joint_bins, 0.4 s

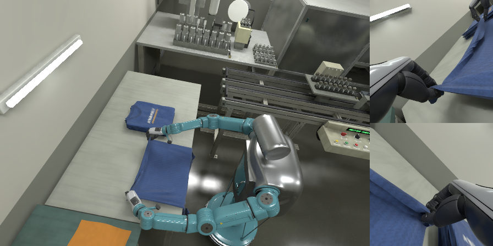R joints 76 23 -63 63 21 -46 49, 772 -188 69, 38 0 -93, 93 1 38, 0, tips 16 36 126, 22 51 126, 6 50 127. L joints 72 20 -24 33 92 -48 -70, 768 238 68, 41 -33 -85, -65 54 -53, 0, tips 16 -40 125, 20 -52 125, 6 -48 126. Torso joints 223. Base. Camera 533 682 1219, 1 -69 -73, -98 -15 13

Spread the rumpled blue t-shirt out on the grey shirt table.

128 130 128 132 127 126 129 0 128 128 128 128 128 128 128 128 128 124 131 127 137 126 129 134 0 128 128 128 128 128 128 128 128 128 128 198 128 128
